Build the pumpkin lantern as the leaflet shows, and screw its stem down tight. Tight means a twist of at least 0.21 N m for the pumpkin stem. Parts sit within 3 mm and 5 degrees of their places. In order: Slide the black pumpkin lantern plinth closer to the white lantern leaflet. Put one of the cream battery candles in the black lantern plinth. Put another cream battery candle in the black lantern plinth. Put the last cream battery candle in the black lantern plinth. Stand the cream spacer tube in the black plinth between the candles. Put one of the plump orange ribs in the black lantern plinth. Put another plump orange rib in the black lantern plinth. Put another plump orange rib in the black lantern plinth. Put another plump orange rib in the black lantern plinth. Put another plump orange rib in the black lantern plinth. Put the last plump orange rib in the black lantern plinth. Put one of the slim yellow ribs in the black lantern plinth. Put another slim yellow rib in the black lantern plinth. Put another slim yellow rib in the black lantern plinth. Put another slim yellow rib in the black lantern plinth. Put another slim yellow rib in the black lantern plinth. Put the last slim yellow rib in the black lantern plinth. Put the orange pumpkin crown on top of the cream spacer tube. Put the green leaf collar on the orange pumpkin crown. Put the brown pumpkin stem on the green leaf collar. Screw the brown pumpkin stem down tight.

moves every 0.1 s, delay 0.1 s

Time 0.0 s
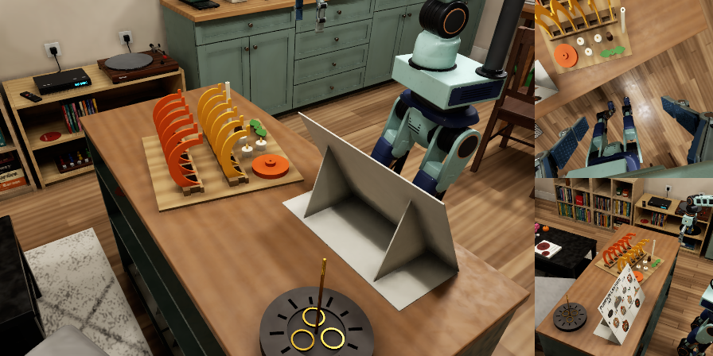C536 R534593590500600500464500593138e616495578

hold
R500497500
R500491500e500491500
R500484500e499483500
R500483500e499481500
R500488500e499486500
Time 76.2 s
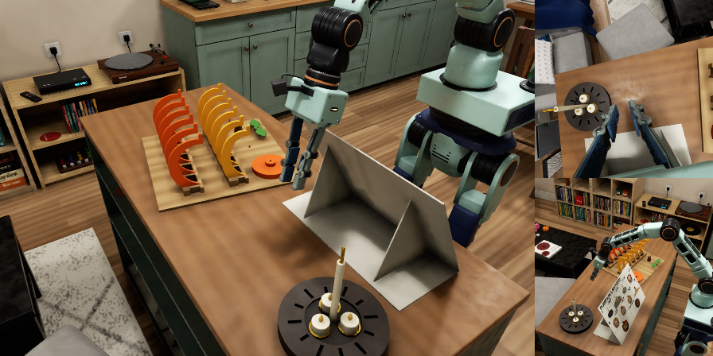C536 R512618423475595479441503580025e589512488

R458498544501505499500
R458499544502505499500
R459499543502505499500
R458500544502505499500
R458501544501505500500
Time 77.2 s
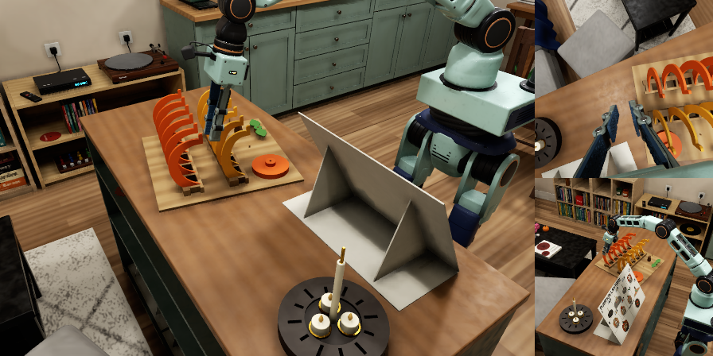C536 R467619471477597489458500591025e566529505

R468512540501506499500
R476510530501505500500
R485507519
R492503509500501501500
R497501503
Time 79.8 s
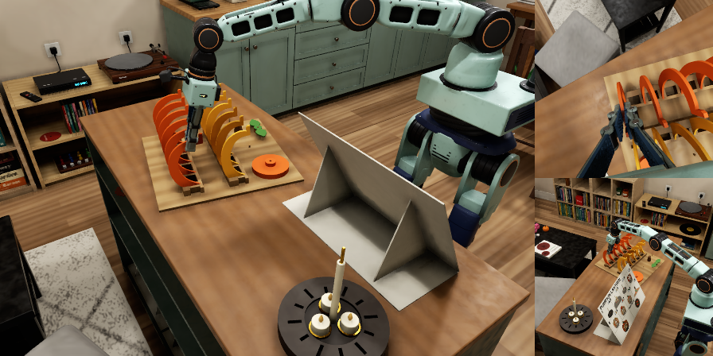C536 R451639487477597493466499594005e553561510

R500486500
R501481500500499500500
R502481498500498500500
R507483492499494500500
R515487484499489500500
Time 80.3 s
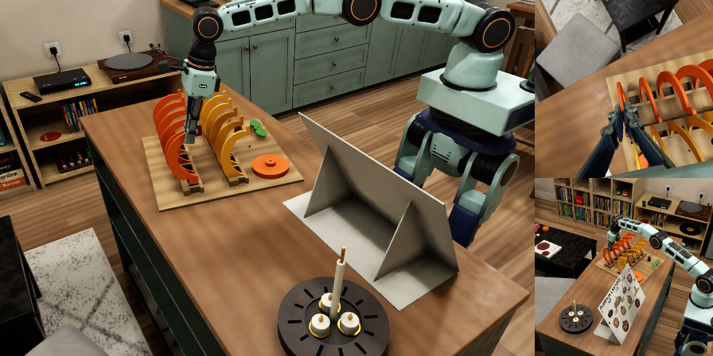C536 R451632487477597493465499594005e553557510

R526487474499482501500
R535486464498475501500
R540486460497470500500
R541487459497469500500
R542489458497469499500
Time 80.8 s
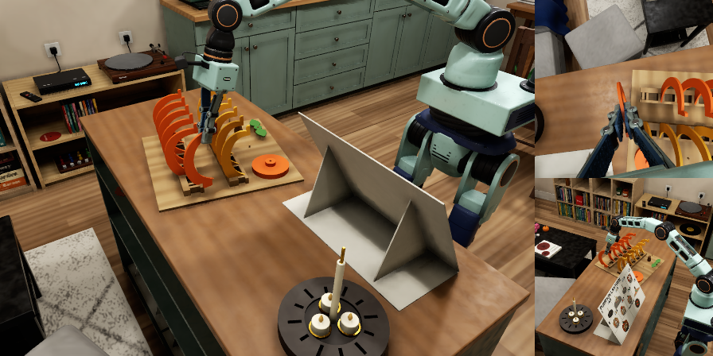C536 R466625472480596482433500574005e561536510

R542489459497469499500
R542491459497469499500
R543491459497468498500
R543492458497468498500
R543492459497469498500
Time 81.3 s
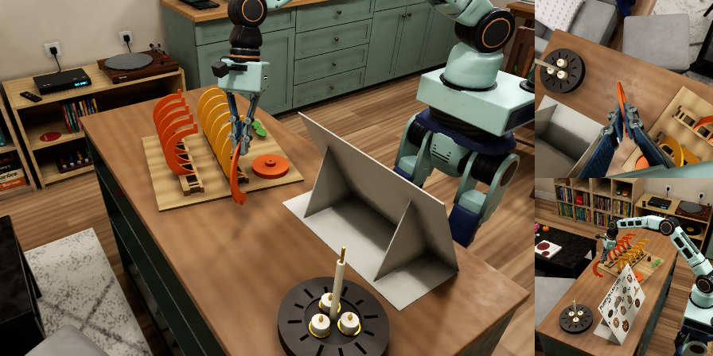C536 R489620449495595470403503525005e566527511

R541494462498471498500
R538495465498473497500
R528497474499479498500
R518499483499487499500
R509498491499493499500
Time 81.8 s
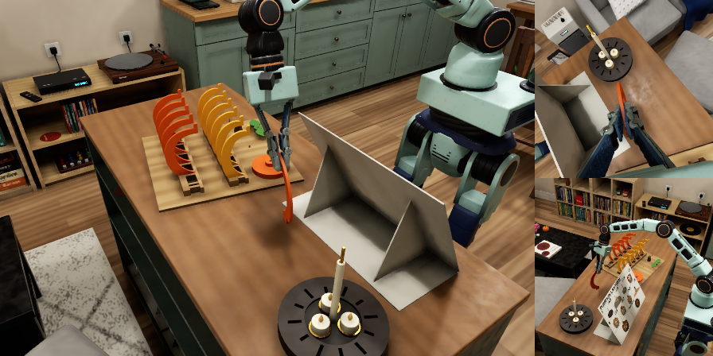C536 R509617430515594470404507474005e566530504

R503500498
hold
hold
hold
B500503500
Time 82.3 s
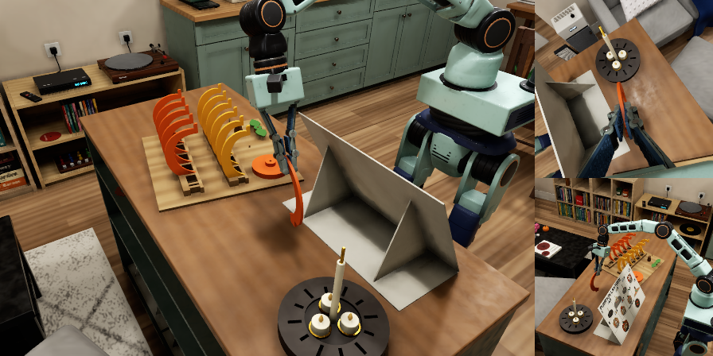C536 R511616428518594470406507468005e566531503

B500509500
B500515500
B500520500
B500524500
B500528500
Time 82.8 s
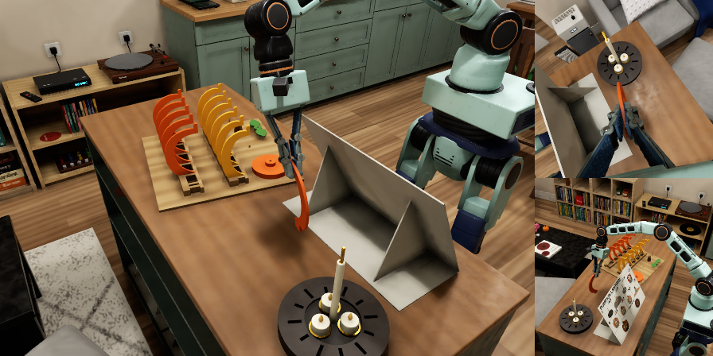C536 R514616423518594470406507468005e569531498

B500532500
B500534500
B500536500
B500536500
B500536500
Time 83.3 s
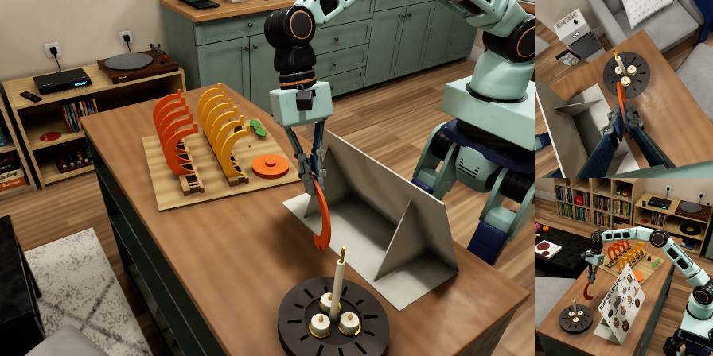C536 R524616409518594470405507468005e578531484

B500534500
B500530500
B500527500
B500523500
B500518500
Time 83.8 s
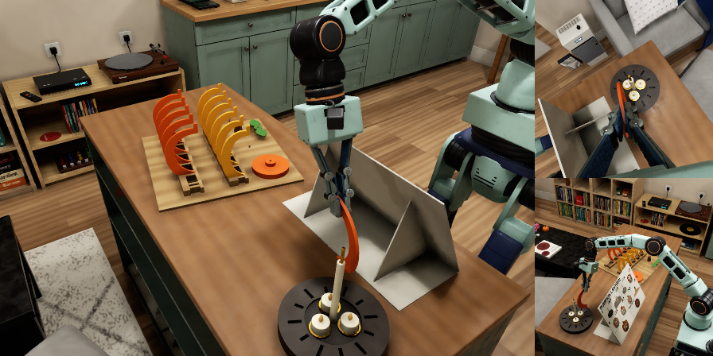C536 R534616394517594470405507468005e588531469

B500513500
B500507500
hold
hold
R505503490500497500500
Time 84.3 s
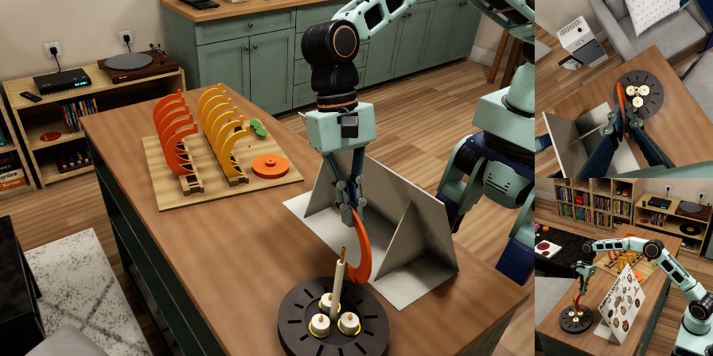C536 R537616389517594470405507468005e591531464

R511506477500494501500
R515512463500490502500
R515517456500488503500
R510524456502488505500
R502527462503489507500
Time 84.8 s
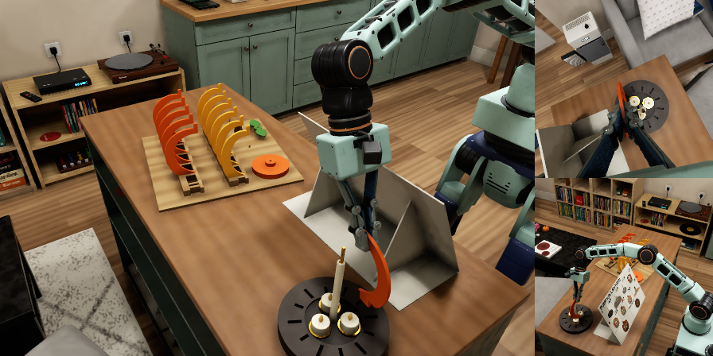C536 R542621376519594473411506456005e591538454

R498525473503491506500
R497519484502494505500
R497510493
R498503499500500502500
hold
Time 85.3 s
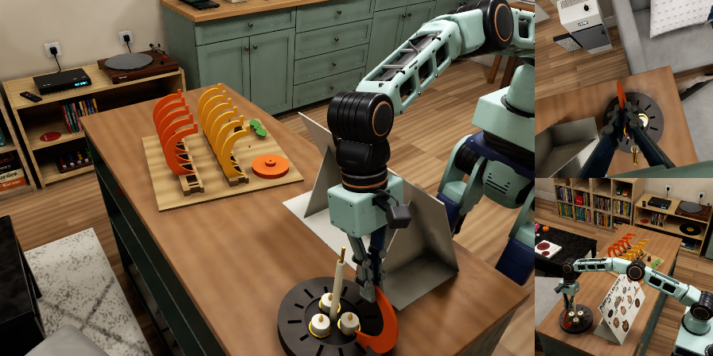C536 R542632363514597480418500443005e594553439

hold
R500501498
R501503497
R501503498501499500500
hold
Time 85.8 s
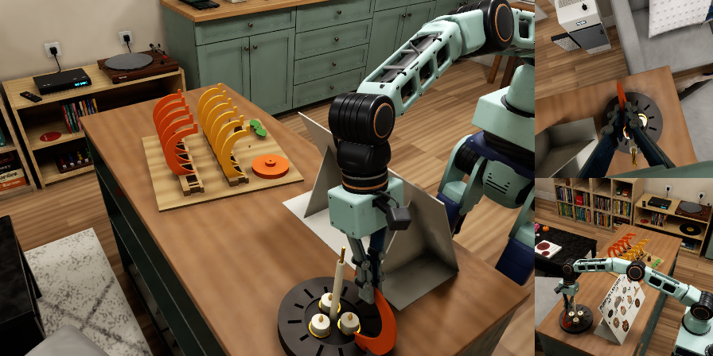C536 R542633362513597480417500444005e594553439

R500500500500500500500
hold
hold
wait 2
R500501500
R500502500
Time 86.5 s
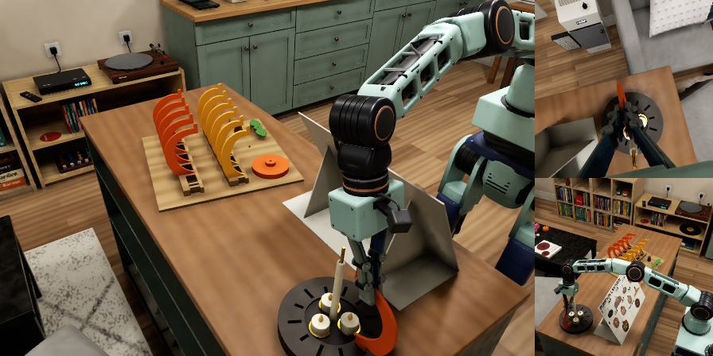C536 R542633362513597480418500443005e594554438

R500503500
hold
R500503500
R500504500
R500505500
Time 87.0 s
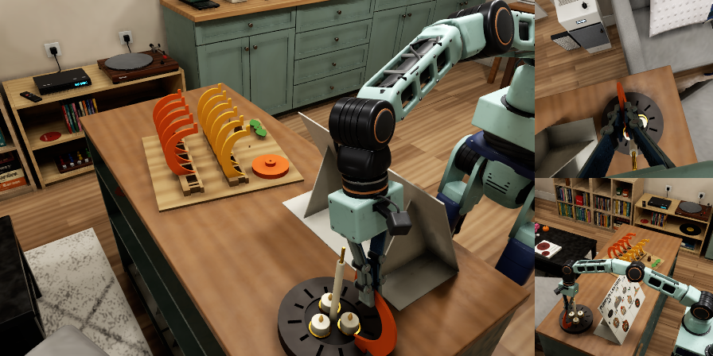C536 R542634362513597480418500443005e594554438

R500505500
R500506500
R500506500
R500505500
R500503500
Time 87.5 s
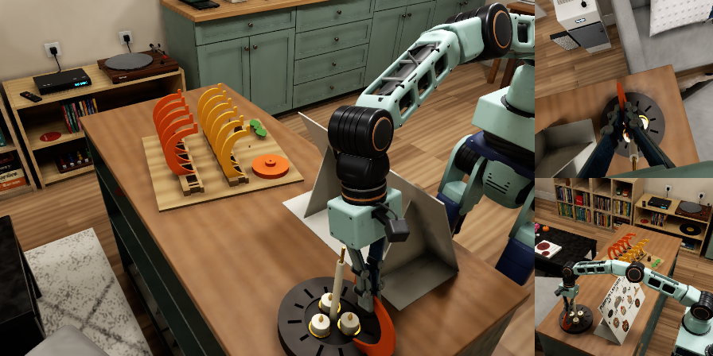C536 R542637362514597480418500443005e593555438

R500503500
R500503500
R500503500
R500503500
R500504500
R500500500
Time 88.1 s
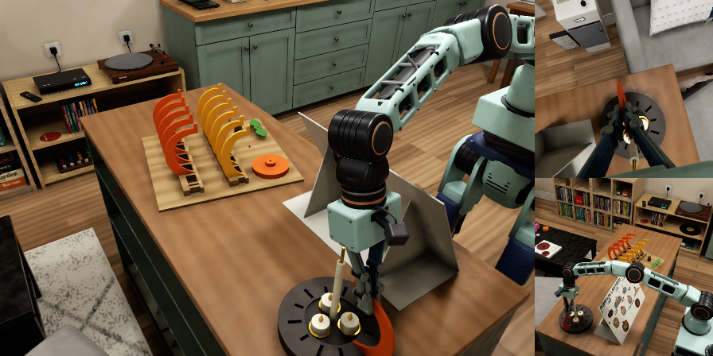C536 R542639362513597480418500443005e593556438

hold
hold
hold
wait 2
R500500499500500500514
R500500499500500500511
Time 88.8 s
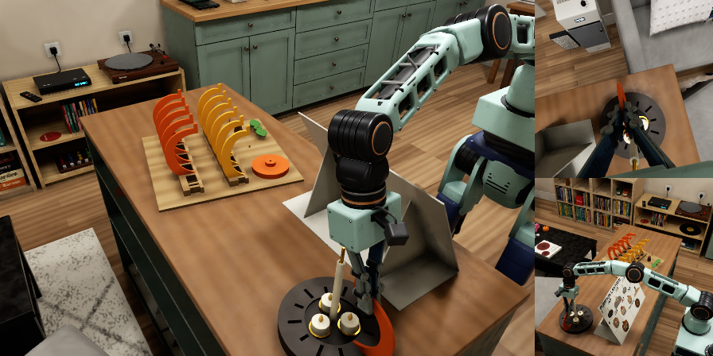C536 R542639362513597480418500443005e593556438

hold
hold
hold
hold
R499492501
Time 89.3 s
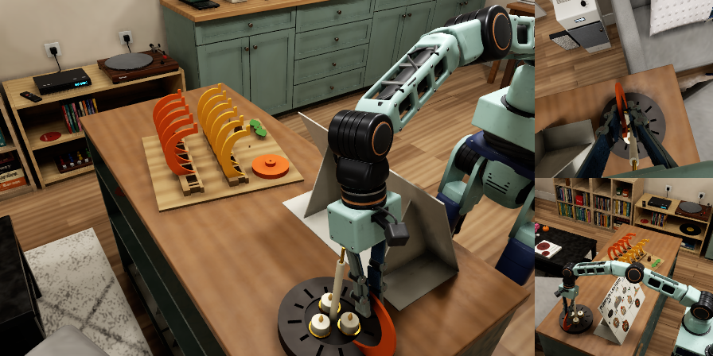C536 R542639362513597480418500443017e593556438

R499484502
R498478504500502500500
R496477505500504500507
R491473509499509499500
R487469513499514499500
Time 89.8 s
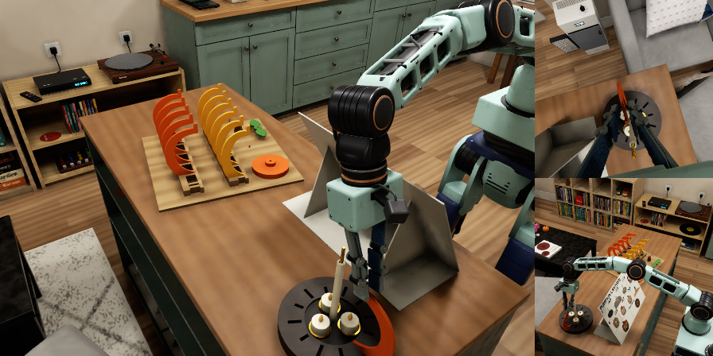C536 R541629363512597479415500447023e594551439

R484468519499517499500
R483470522499518498500
R480475527499519499500
R479481531499519499500
R476487536499520499500
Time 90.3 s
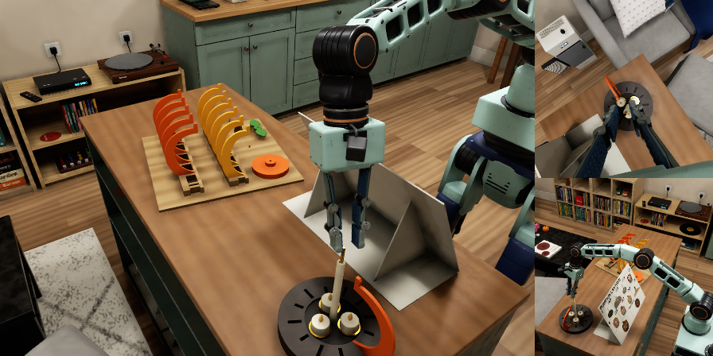C536 R531614375506596474402500478024e593538449

R473493540499521499500
R469498545499523500500
R468501549499524500500
R468504550499523500500
R467507550499523500500
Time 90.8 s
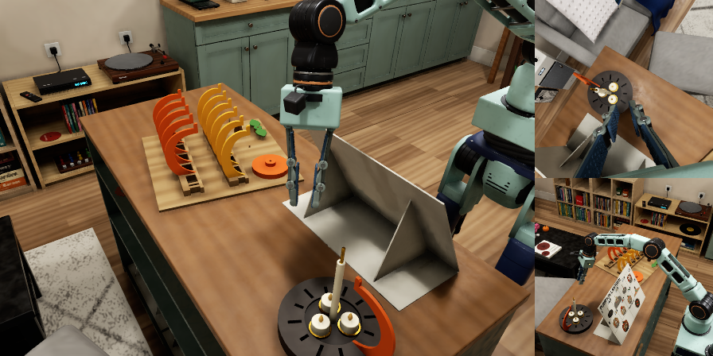C536 R516611399495596471402501520024e593529463

R467508549500522500500
R467508549500522500500
R467510549500522501500
R467511551500522501500
R469511549500521501500
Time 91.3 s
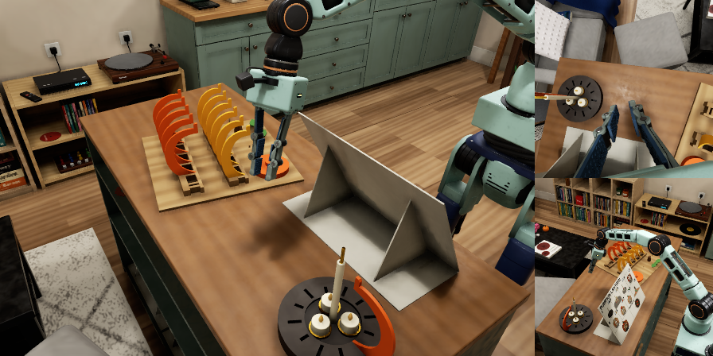C536 R498616426483595474418501558024e590529473

R468511549500522501500
R467511549500522501500
R468511549500522501500
R470510547500521501500
R472509543500519501500
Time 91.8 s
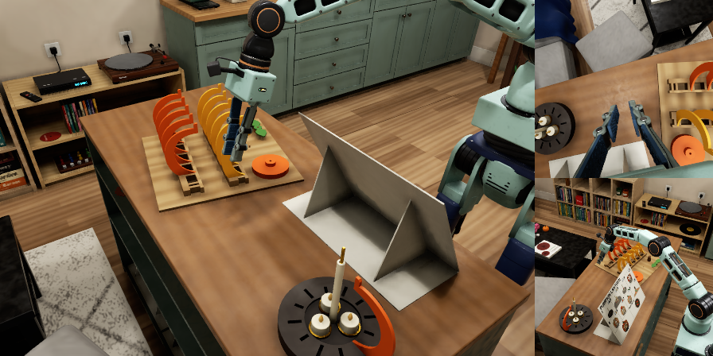C536 R481622453473595483448501586024e585537479

R479508532500514501500
R486506522501509501500
R493502511501505501500
hold
hold
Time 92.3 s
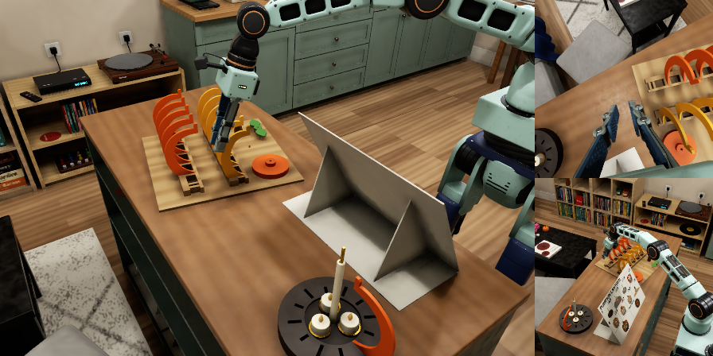C536 R473625466470595489466500594024e581547482

hold
B500499500
B500494500
B500488500
B500482500
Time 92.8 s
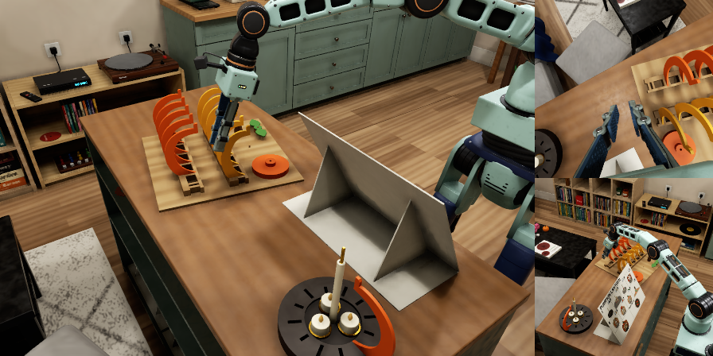C536 R472624467469595489466500594024e580547483

B500477499
B499472499
B499469500
B500466500
B500465499
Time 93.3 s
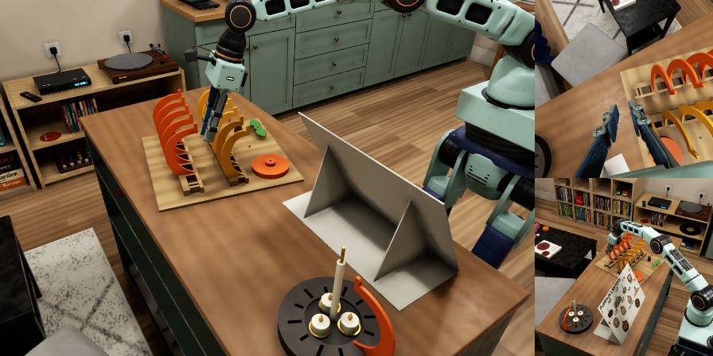C536 R464625479469595489466500594024e573546494

B500465499
B499465500
B499467500
B500471500
B500475499
